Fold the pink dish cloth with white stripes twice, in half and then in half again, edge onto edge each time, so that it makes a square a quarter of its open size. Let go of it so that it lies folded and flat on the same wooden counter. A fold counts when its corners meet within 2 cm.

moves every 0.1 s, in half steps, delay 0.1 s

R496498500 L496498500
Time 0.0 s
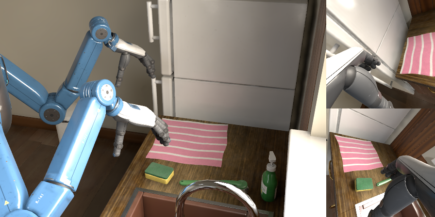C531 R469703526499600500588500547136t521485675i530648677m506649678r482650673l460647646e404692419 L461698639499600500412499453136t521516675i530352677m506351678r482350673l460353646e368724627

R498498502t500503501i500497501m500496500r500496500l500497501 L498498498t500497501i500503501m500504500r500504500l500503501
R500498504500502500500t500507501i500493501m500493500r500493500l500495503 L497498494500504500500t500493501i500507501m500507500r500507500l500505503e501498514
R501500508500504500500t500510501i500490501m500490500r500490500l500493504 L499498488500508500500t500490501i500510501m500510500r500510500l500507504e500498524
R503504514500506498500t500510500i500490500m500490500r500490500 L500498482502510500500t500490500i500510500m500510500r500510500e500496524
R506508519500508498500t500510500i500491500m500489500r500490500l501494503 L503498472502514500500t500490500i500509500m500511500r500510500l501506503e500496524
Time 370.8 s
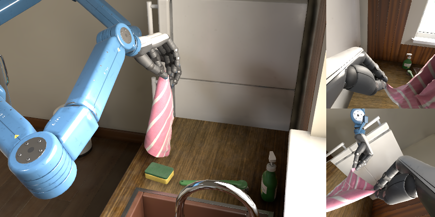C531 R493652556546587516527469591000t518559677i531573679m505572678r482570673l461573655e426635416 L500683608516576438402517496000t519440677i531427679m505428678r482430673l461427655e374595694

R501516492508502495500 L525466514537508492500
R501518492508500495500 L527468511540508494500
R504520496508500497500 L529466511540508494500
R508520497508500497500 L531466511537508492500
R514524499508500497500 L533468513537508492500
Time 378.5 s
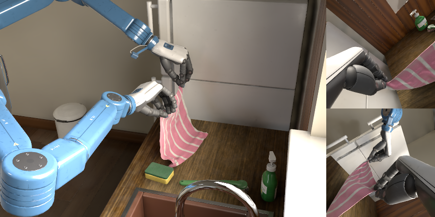C531 R488695561558576528526450583000t518559677i531574679m505570677r482570673l461573655e420642412 L508695625521597509405518526000t519440677i532427679m505427678r482430673l461427655e381606691

R442538518 L442528518503500514500
R449532515 L447524513503500514500
R457526512 L457520510503502512500
R465520510 L465516510
R477512506498500502500 L475510509501500506500
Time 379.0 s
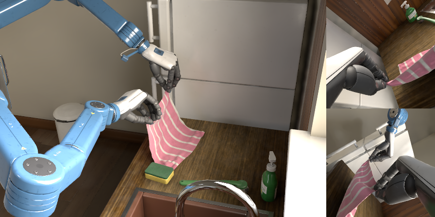C531 R475703565558576528526450582000t518559677i531574679m505570677r482570673l461573655e421648414 L496702628513598512404510527000t519440677i532427679m505427678r482430673l461427655e377606696

R484506506 L482506506
R490502503
hold
hold
hold
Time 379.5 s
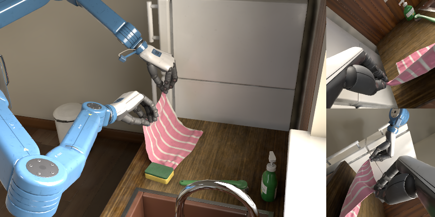C531 R474705565558577528526451583000t518559677i531574679m505570677r482570673l461573655e422648414 L494703629511599512404508526000t519440677i532427679m505427678r482430673l461427655e377606697

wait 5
R498498500500500498500
hold
hold
L496498502
hold
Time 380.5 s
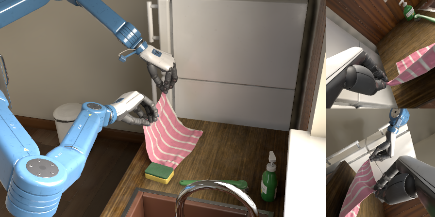C531 R474705565558577528526450583000t518559677i531574679m505570677r482570673l461573655e422648414 L494703629511599512404508526000t519440677i532427679m505427678r482430673l461427655e376606697

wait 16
R500492500 L500494500
R506486499 L504490498
R514478497 L512482497502500498500
R523468494 L520476496501500494500e512492483
R533458491500500498500 L529468493499500492500
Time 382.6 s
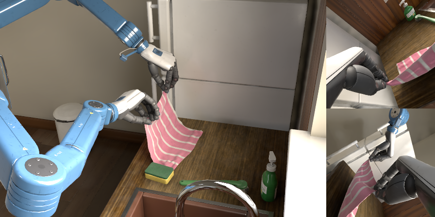C531 R476702565558577527526451583000t518559677i531574679m505570677r482570673l461573655e421646413 L496701628512599512404508526000t519440677i532427679m505427678r482430673l461427655e378604695

R541450490 L535462490499500492500
R549444489502502496500 L541456490499500490500
R555440486 L547452487501500488500
R559442484 L551454487501498488500
R561444484500502496500 L551456485499498488500e523500470
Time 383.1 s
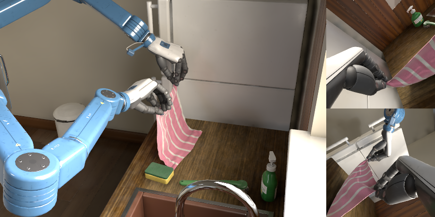C531 R490688562560576527526450583000t518559677i531574679m505570677r482570673l461573655e420641412 L508690625520597512405516526000t519440677i532427679m505427678r482430673l461427655e382603689

R561446484 L551454487499500488500e523500470
R561446484500502496500 L553450487499500486500e525502467
R565446483 L555450486497500486500
R565450483502502496500 L555452486497500488500
R565454483 L555458486497500488500
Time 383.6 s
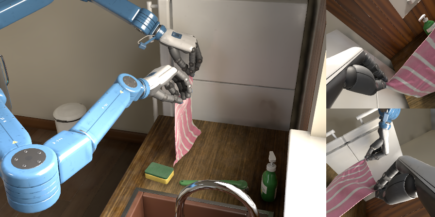C531 R509675557561575526526450583000t518559677i531574679m505570677r482570673l461573655e422640413 L524678621529595510407526525000t519440677i532427679m505427678r482430673l461427655e387602681

R563464484500502496500 L553464485497500488500
R561476484 L549476485497500488500e526518463
R559486484 L545488487499500486500
R558494482 L543498488499500486500
R555500484e522504518 L539504488497500488500
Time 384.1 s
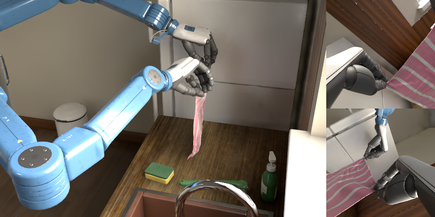C531 R526669552562574525526450583000t518559677i531574679m505570677r482570673l461573655e426641416 L539671617537592508409534525000t519440677i532427679m505427678r482430673l461427655e393606673

R539504490 L525506491
R516506494 L508508495499500494500
R482518504500500500500 L484516504500500498500
R457526512 L463524512500500502500
R440530518502498502500 L449530517503500506500e490504521
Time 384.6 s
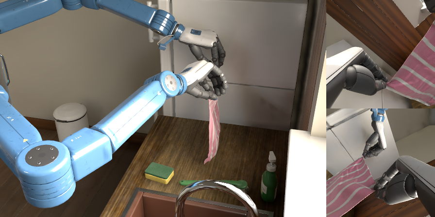C531 R533672551562574526525450583000t518559677i531574679m505570677r482570673l461573655e427641417 L544674616540591507411538525000t519440677i531427679m505427678r482430673l461427655e395609672

R432534521502498504500 L443532518503500508500e488498521
R428536521500498504500 L442532518503500510500e488498521
R426536522501496506500 L440534518503500512500e486498522
R422534522501496508500 L436532521501500514500e484496524
R416536525501496508500 L432530521501500514500e482492524
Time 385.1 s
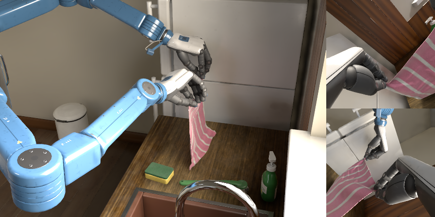C531 R513682556559576528525449582000t518559677i531574679m505570677r482570673l461573655e422641414 L528684621534594510408531525000t519440677i532427679m505427678r482430673l461427655e388608683

R416534527501494508500 L432528521503500514500
R420532524503494510500 L432530523506500516500
R426530522503494510500 L436530521504500516500
R428532519501492512500 L436528521504500516500
R428532521501492512500 L436528521503500514500
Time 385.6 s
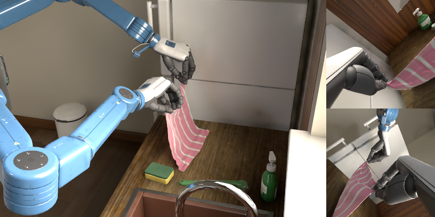C531 R492691563552579533525449582000t518559677i531574679m505570677r482570673l461573655e420642412 L511692626523596512405520526000t519440677i532427679m505427678r482430673l461427655e381605691

R430530521503492512500 L436528521503500514500e485494516
R438528518503494512500 L438528518503500514500e487492511
R447524515503494512500 L445524516503500512500e489492509
R457520512503494510500 L455520515503500510500
R467514509501494508500 L465516514501500508500
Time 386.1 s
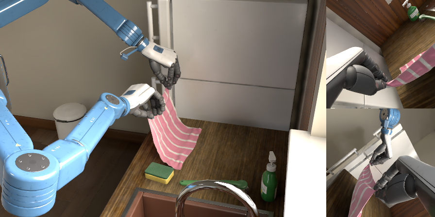C531 R475699568541583538526449582000t518559677i531573679m505570677r482570673l461573655e420643412 L495700631515598515404510526000t519440677i532427679m505427678r482430673l461427655e376603697

R477510506 L475510507501500506500
R484506506500498502500 L482506506
hold
L494500501500500502500
R496498500
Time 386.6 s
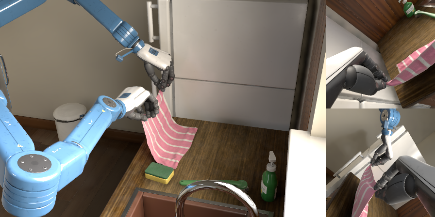C531 R471702569538584539525450583000t518559677i531573679m505570677r482570673l461573655e420644412 L491702632511598515404507526000t519440677i532427679m505427679r482430673l461427655e374603698

hold
L496496502
hold
hold
hold
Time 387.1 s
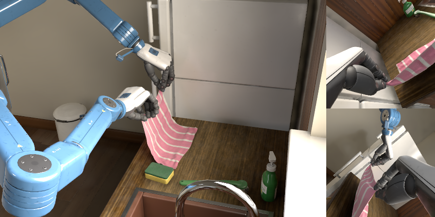C531 R471702569538584539525450583000t518559677i531573679m505570677r482570673l461573655e420644412 L491702632511598515404507526000t519440677i532427679m505427679r482430673l461427655e374603698

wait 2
R500494500 L502494500
R506490497 L506490497500500498500
R514486495500502498500 L516484494500500496500
R521480492500504496500 L523478492497500494500
R533472491497504494500 L535468488497500492500
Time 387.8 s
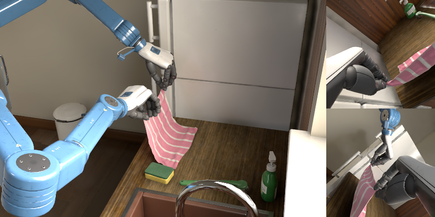C531 R475699568540583538526450583000t518559677i531573679m505570677r482570673l461573655e420643412 L495699631513598515404509526000t519440677i532427679m505427679r482430673l461427655e376603697

R541466488497504492500 L543462486497500490500e521494474
R549460485497506492500 L551458485497500490500e523496472
R555458482499506490500 L553454485497500488500e523504474
R555458482499506490500 L555456482497500488500
R555458482497506490500 L555454482497500486500
